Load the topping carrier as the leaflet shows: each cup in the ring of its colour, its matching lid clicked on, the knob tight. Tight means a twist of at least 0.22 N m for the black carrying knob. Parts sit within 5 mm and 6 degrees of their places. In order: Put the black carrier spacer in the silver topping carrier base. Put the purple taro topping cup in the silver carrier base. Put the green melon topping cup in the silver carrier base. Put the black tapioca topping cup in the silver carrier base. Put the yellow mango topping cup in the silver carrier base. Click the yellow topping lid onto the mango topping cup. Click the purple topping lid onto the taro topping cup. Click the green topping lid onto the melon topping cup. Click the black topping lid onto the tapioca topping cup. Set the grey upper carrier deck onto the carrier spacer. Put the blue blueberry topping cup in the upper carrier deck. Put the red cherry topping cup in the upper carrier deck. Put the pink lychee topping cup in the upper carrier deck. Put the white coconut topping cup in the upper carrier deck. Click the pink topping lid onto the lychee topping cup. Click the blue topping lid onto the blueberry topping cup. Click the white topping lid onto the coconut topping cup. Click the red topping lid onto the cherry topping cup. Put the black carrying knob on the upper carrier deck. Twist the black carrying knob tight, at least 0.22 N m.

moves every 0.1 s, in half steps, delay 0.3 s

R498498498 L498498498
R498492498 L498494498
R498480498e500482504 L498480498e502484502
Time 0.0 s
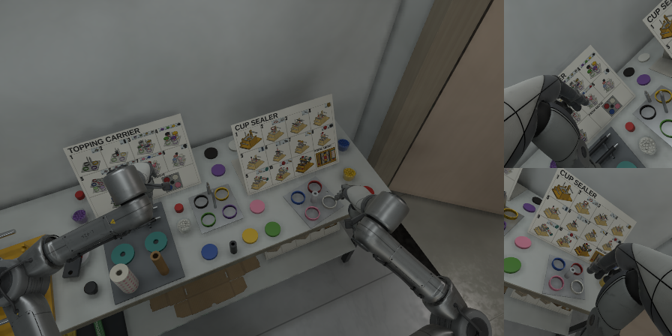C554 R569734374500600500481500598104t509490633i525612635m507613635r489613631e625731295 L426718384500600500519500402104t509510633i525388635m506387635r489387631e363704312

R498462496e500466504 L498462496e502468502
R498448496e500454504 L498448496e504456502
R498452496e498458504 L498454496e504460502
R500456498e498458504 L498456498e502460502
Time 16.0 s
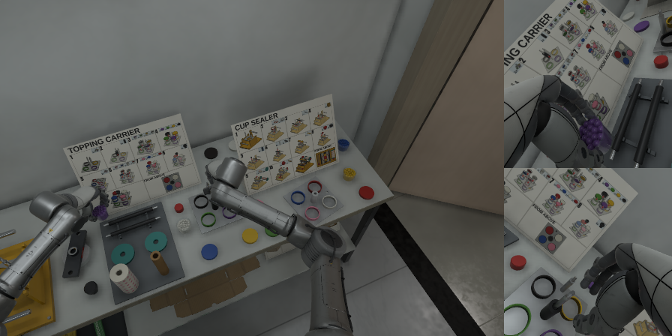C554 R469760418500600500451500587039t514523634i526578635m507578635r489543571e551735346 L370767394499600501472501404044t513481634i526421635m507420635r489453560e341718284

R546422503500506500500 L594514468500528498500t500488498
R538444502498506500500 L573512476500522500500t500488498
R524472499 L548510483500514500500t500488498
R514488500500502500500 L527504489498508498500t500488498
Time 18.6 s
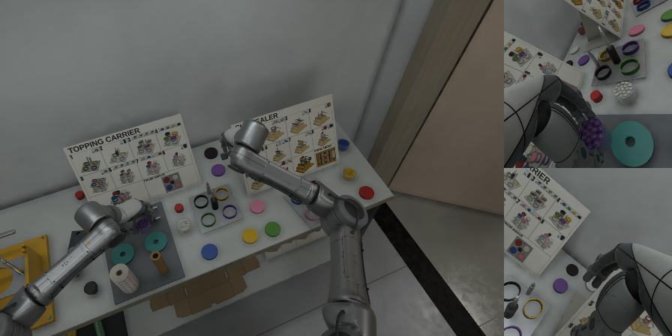C554 R482732429500600500451500587065t512510634i526592635m507592635r489543571e564720366 L405772385501600500448500414044t513481634i526421635m507420636r489453560e354724285

Lt500488498 B528435550
Lt500488498 B529435550
Lt500488498 B528436548
Lt500488498 B526439547
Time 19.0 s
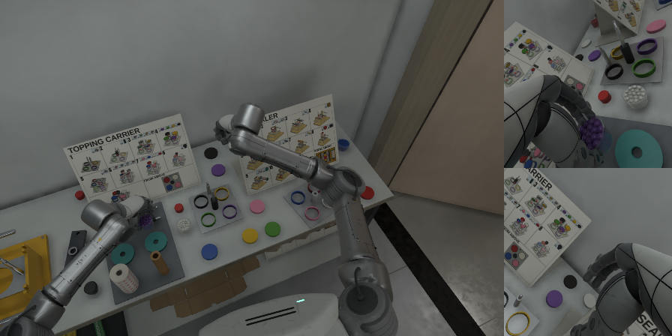C554 R477732443500600500440500580065t512510634i526592635m507592635r489543571e567720391 L406772389501600500460500408044t513481634i526421635m507420636r489453560e370724283

Lt500488498 B524443544
Lt500488498 B522448539
Lt500488498 B520454535
Lt500488498 B516462530
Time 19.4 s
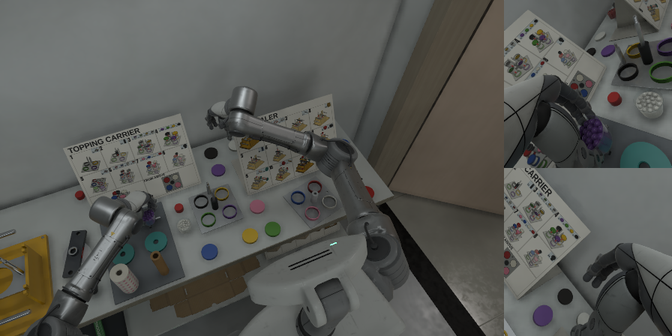C554 R470732457500600500429500570065t512510634i526592635m507592635r489543571e566720419 L407773394501600500474500403044t513481634i526421635m507420636r489453560e386724283

Lt500488498 B512469523
Lt500488498 B508478516
Lt500488498 B505488509
Lt500488498
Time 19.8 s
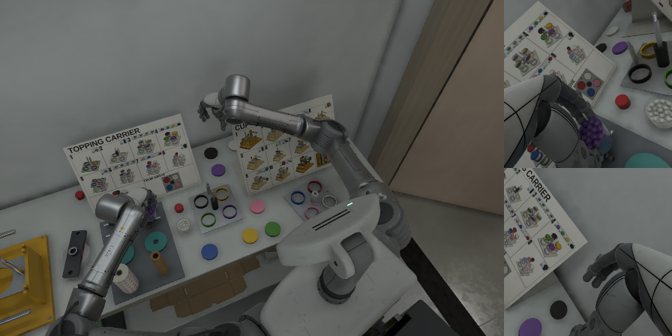C554 R463732467500600500422500563065t512510634i526592635m507592635r489543571e562720439 L408772398500600500484500401044t513481634i526421635m507420636r489453560e398724285

Lt499488498
Lt499488498
Lt499488498
Lt499488498
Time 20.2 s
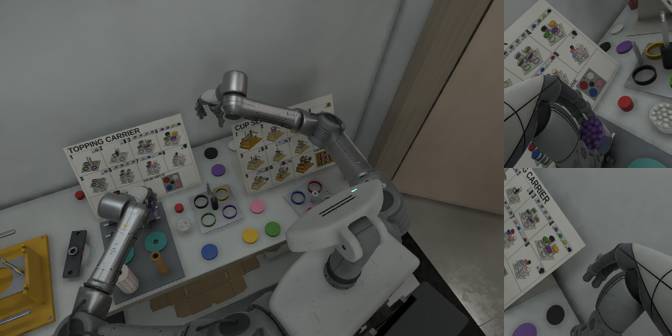C554 R462732470500600500420500560065t512510634i526592635m507592635r489543571e561720445 L408772399500600500487500401044t513481634i526421635m507420636r489453560e402724286

Lt499488498
Lt499488498
Lt499488498i500506499
Lt499488498
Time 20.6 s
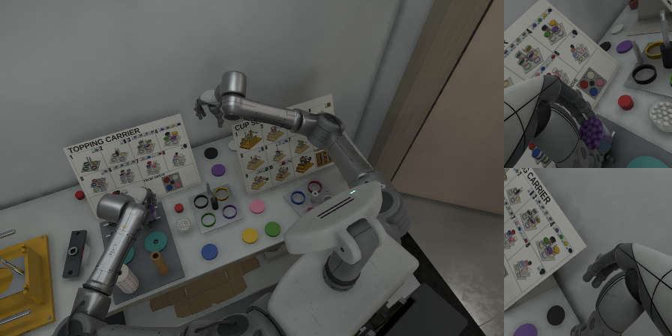C554 R461732469500600500420500560065t512510634i526592635m507592635r489543571e561720444 L407772398501600500487500401044t513481634i526421635m507420636r489453560e402724286

Lt499488498
Lt499488498
R504486500 L508488499t499488498
R508472501 L518478500t499488498
R519454508 L542466505t499488498
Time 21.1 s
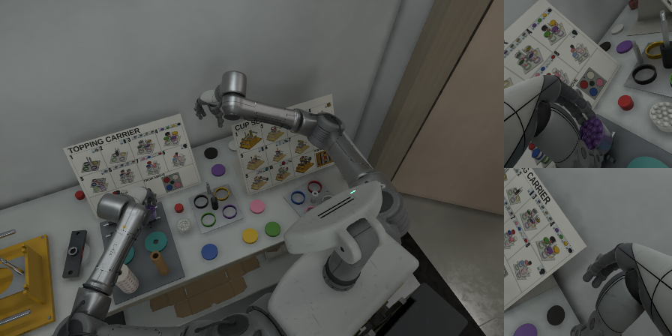C554 R461732469500600500420500560065t512510634i526592635m507592635r489543571e561720444 L407772398501600500487500401044t513481634i526421635m507420636r489453560e402724286

R534442516 L565458511t499488498
R559444533 L587452516500502500500t500488498
R579458547 L599452519t500488498
R595480555 L604454520500504502500t500488498
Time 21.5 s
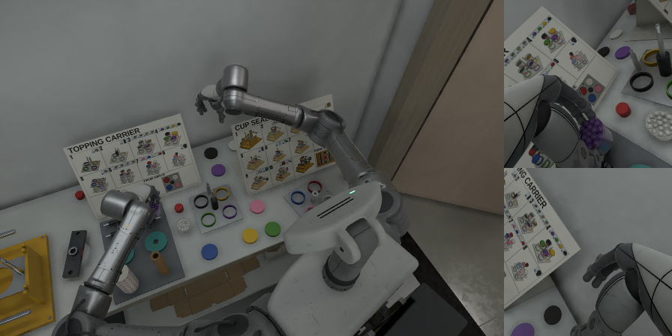C554 R463726471500600500420500560065t512510634i526592635m507592635r489543571e562718445 L413768399501600500487500401044t513481634i526421635m507420636r489453560e402723286

R601494555 L608458520t500488498
R599508553 L609466518t500488498
R595516551500498500500 L607472518498502500500t500488498
R593524550 L609478518500504500500t500488498
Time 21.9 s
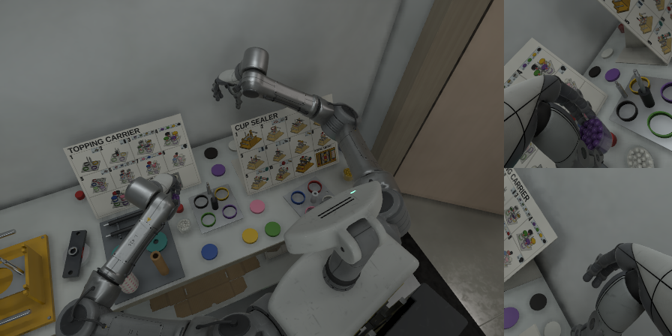C554 R480719480500600500420500560065t512510634i526592635m507592635r489543571e573713448 L433758403500600500486500401044t513480634i526421635m507420636r489453560e402722294

R593528550 L609484518500504498500t500488498i499506499
R595532549 L607498518500504498500t500488498
R593536546 L599516515t500488498
R591538546 L577540511500502500500t500488498
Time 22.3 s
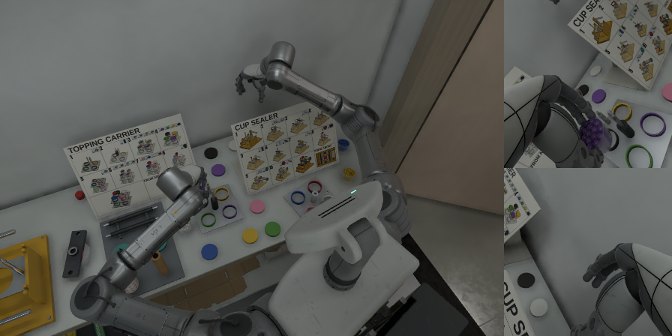C554 R500723492499600500419499559065t512510634i526592635m507592635r489543571e590716448 L456753407499600500484500401044t513480634i526421635m507419636r489453560e406723307

R589540548 L553562508t500488498
R585542548500498498500 L528582505t500488498e524552503
R586548546 L510596501t500488498
R588550544500500500500 L502592500t500488498
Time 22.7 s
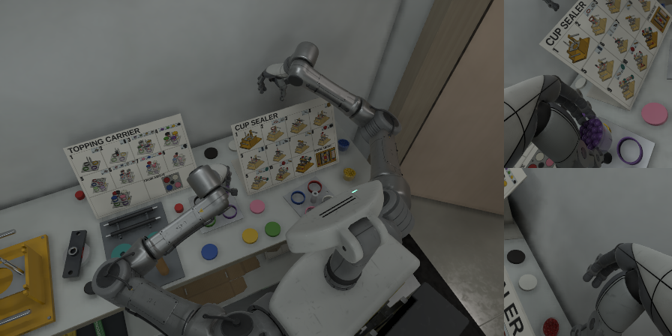C554 R520731503499600500420499559065t512510634i526592635m507592635r489543571e606718445 L475759411500600500482500402044t513480634i526421635m507419636r489453560e413729320

R586554542 L500580498t500488498
R586556542 L498556498t500488498
R584558543 L496534498t500488498m500507498
R580560541 L496516496t500488498
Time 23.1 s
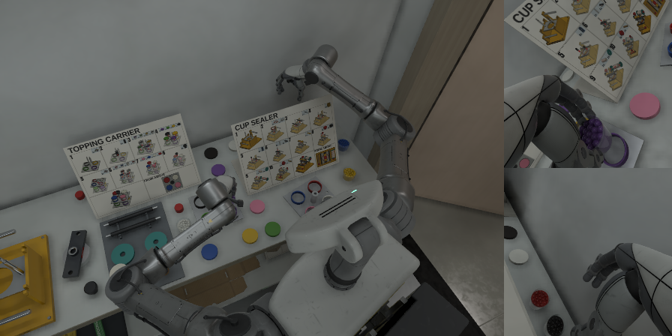C554 R538742513500600500419500559065t512510634i526592635m507592635r489543571e617721442 L478778412500600499482499402044t513480634i526421635m507419636r489453561e418740319

R578562541500498498500 Lt500488498
R576566541 L500498498t500488498
R574570540 Lt500488498
R570574536 Lt500488498
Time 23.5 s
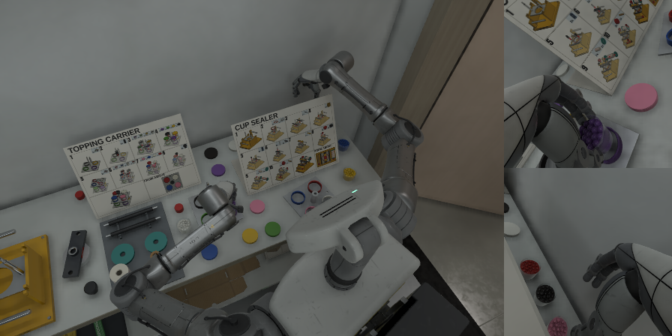C554 R555755522499600499419500558065t512510634i526592635m507592635r489543571e624723438 L477785412500600500482500402044t513481634i526421635m507420635r489453560e420745317

R565572531502500500500 Lt500488498
R555564526 Lt500488498
R546552523 Lt500488498
R530536515 Lt500488498
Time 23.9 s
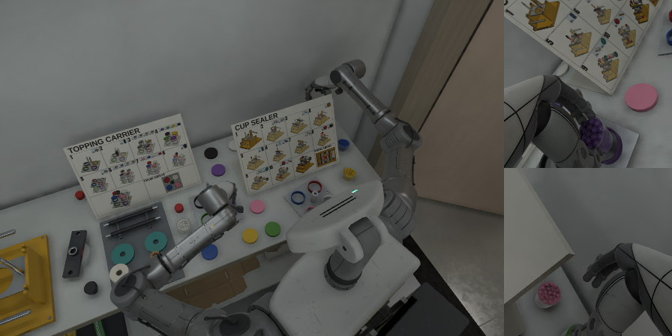C554 R571771531500600499418501558065t512510634i526592635m507592635r489543571e623727437 L477785412500600500482500402044t513481634i526421635m507420635r489453560e420745317

R519520508 Lt500488498
R510508503 Lt500488498
Lt500488498
Lt500488498
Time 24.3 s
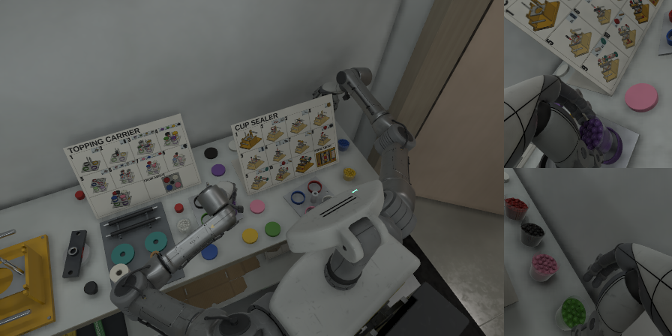C554 R580781536499600499418500557065t512510634i526592635m507592635r489543571e619729438 L477785412500600500482500402044t513481634i526421635m507420635r489453560e420745317

Lt500488498
Lt500488498
Lt500488498
R499496494 Lt501488498
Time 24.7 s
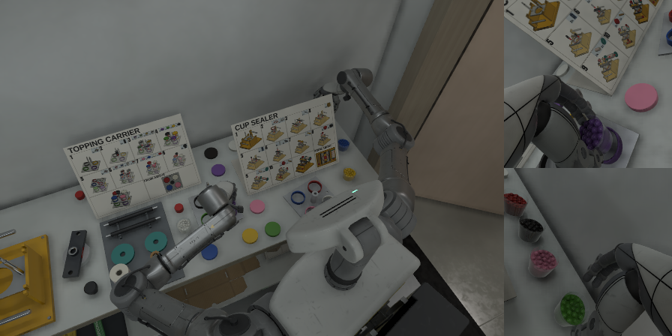C554 R581782537500600499418500558065t512510634i526592635m507592635r489543571e618729438 L477785412500600500482500402044t513481634i526421635m507420635r489453560e420745317

R497494494 L498498496t501488498
Lt501488498
Lt501488498
Lt501488498
Lt501488498
R500502496 L500500496t501488498
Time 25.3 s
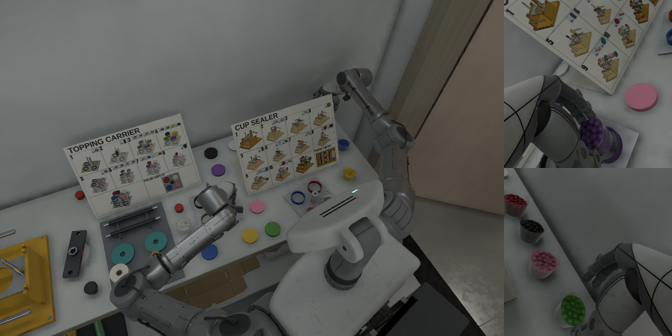C554 R580782536500600500418500558065t512510634i526592635m507592635r489543571e619729438 L477785412500600500482500402044t513481634i526421635m507420635r489453560e420745316

R498514496 L501506494t501488498
R498526498t501504500i500496500m500498500 L503514494t501488498
R498536498t501506500i500494500m500495500 L501518494t501488498
R500536498 L498520496t501488498
R500528496t501505500i500495500m500496500 L498518498502500502500t501488498
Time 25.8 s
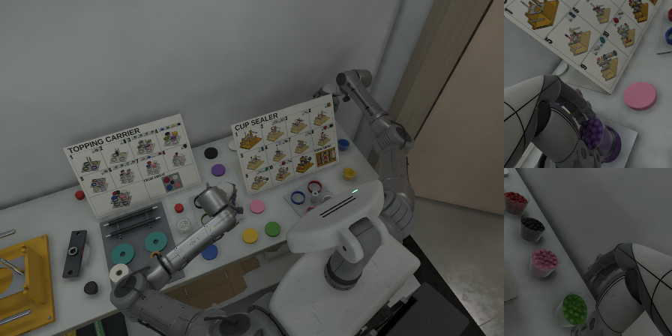C554 R580784536500600499418500558065t512510634i526592635m507592635r489543571e618730438 L477786411500600500482500402044t513481634i526421635m507420635r489453560e420746316

R500514496t501504500i500495500m500496500 L500514498
Ri500495500m500496500
R500498496t501503500i500495500m500496500
Rt501504500i500495500m500496500
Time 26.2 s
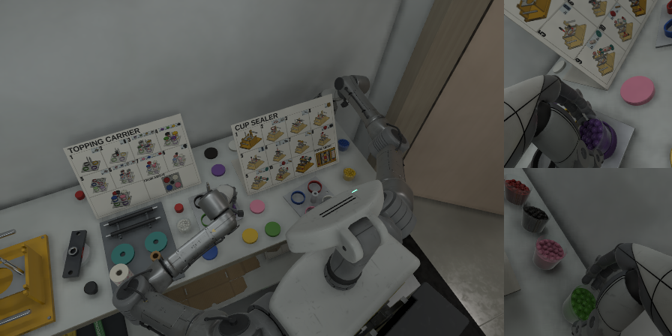C554 R580791537500600499418500558053t513516634i526585635m507587635r489543571e615733438 L477790411499600500482500402044t513481634i526421635m507420635r489453560e421748315

Rt500499500i500501500m500496500
Rm500496500
Rt500504500i499498500m500499500
Rt501510499i499495500m500499500r500500498
Rt501515498i499493499m500497499r500500497
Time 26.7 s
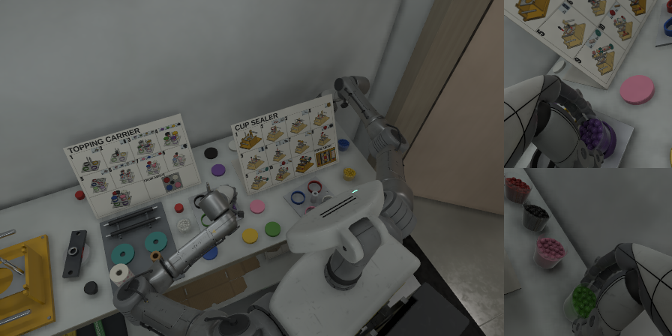C554 R580792537500600499418500558047t513518634i526581635m507581635r489543571e615733438 L477790411499600501482500402044t513481634i526421635m507420635r489453560e421749315

R500492496t501512498r500500497 Lt501492499i499503499m500504499
R500484496t501512498i499493499m500494498r500500497 L500498496t500499500i500501500m500501500
R500472496t501511498r500500497 Lt500501500i500499500m500499500
R498462496t500511498r500500497
R498446496t500512498r500501497 L498496498t500501500i500499500m500499500
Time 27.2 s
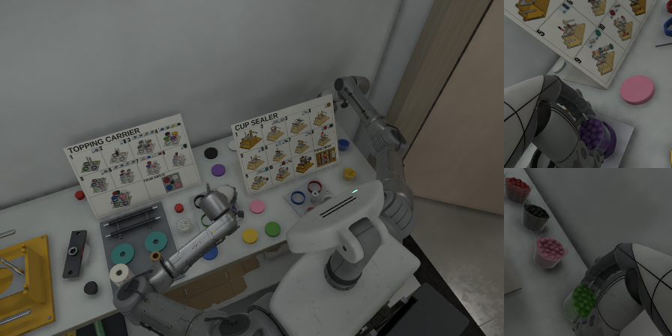C554 R580792537500600499418500558044t514520634i526580635m507581635r489543568e615733438 L477790411499600501482500402044t513481634i526421635m507420635r489453560e421749315

R498422496t500512498i500494499m500495499r500501497e515466508 Li500499500m500499500
R500398496t500512498r500501497e517454508 L500492500t499504500i500496500m500496500
R500384496t500512498r500501497e511448511 L500488498t499507500i500491500m500492500r500502504
R500380498t500512498 L500480498r500503507
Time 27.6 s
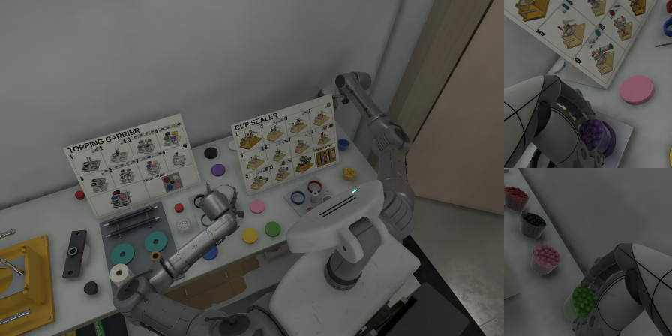C554 R580785536500600500418500558044t514520634i525580635m507581635r489544565e618731438 L477790411499600500482500402048t513483634i526420635m507418635r489453560e421749315

R500378500t500512498r500501498 L500470496t500503500r500503507
R498378496t500511498m500494499r500502499 L498450496r500501506
R493380487500498500500t500511498 L495426491t500499500r500500504e478452514
R481384476500496500500t500511499 L487406487r500500503
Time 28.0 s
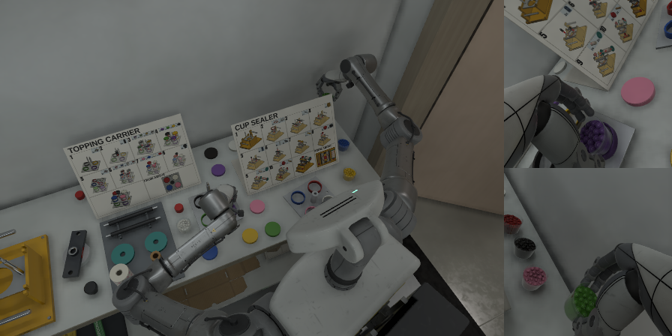C554 R580762537500600500418500558043t514520634i526579635m507581635r489545561e622720440 L477788411499600500482500402061t512488634i526412635m507411635r489455564e421748315

R466392460500492500500t500511499 L480392480
R454408447500490500500t500511499 L473390475
R443426431498486500500t500512498 L469392472
R434440422498482500500t500512498 L469394470
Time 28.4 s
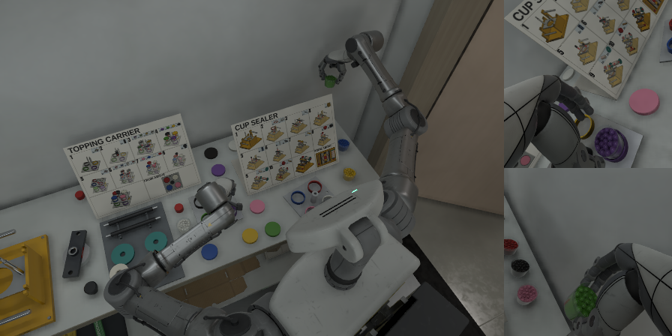C554 R578738535500600500418500557043t514520634i526579635m507581635r489547560e623710441 L476774410499600501482501402062t512489634i526411635m507410635r489457570e416739317

R427456415498480502500t500512498 L467392470
R421468413498478502500t500511498e502498498 L465392472
R419482411498478502500t500511498e498506500 L465392470
R418488408498478502500t500511498 L465394468
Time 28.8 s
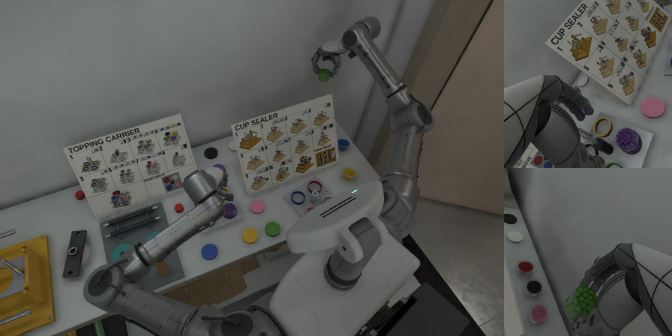C554 R567722522501600500412501548043t514520634i526579635m507581635r489547560e626705440 L470752405499600501482501402062t512488634i526411635m507410635r489457571e409725315

R420494407498476502500t500511498 L465392468
R422496405498476502500t500511498 L467396470498500498500
R422502407498476502500t500511498 L469410470
R421508409500476500500t500511498 L473430475
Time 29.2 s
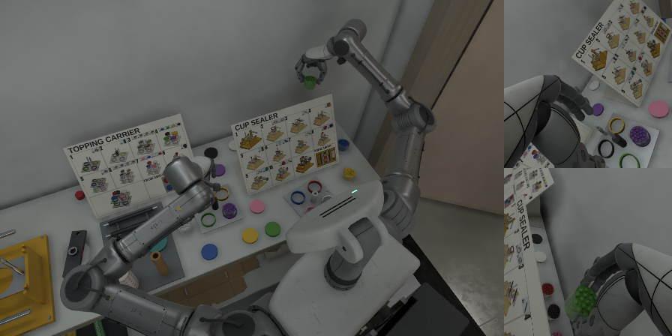C554 R550717504500600500406500534043t514520634i526579635m507581635r489547560e627706440 L463730399499600501482501402062t512488634i526411635m507410635r489457571e404709310

R419512409500476500500t500511498 L478454481
R419516409498478502500t500511498 L485478488
R417520410498478502500t500511498 L493492493
R419522413498476502500t500511498
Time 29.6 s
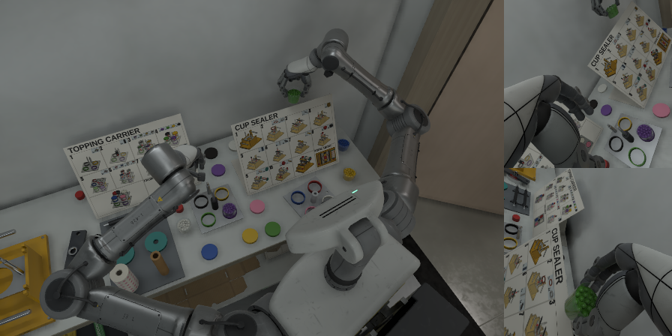C554 R534717485501600501402501518043t514520634i526579635m507581635r489547560e623709441 L456711393500600500482500402062t512488634i526411635m507410635r489457571e401696304

R421524413498476502500t500511498
R421524415498478502500t500511498
R423524417500478502500t500511498
R423524417500476502500t500511498
